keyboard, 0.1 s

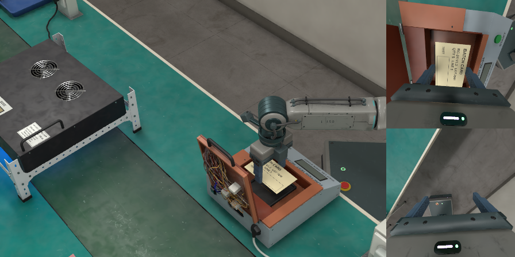R -24 1070 1928, 0 100 0, 11 0 99, 110. L 131 1260 1122, 0 100 0, 78 0 63, 75. Camera 1394, -4 70 72, 100 6 0

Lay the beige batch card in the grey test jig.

L> f3 x6
